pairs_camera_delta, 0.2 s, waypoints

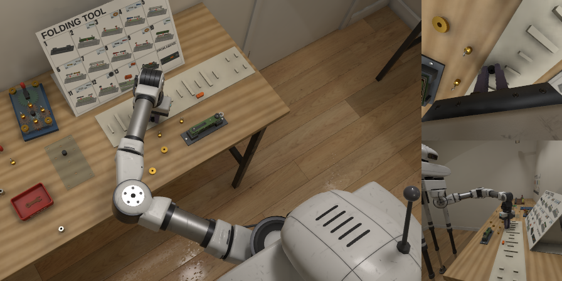R -189 -73 1430, -10 43 90, -98 -21 0, 15. Base. Camera 2143, 10 -43 -90

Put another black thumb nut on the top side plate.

position x=+1 y=-3 z=-7 grip=-15 | base forward=+0 left=+0 turn_left=+0.0
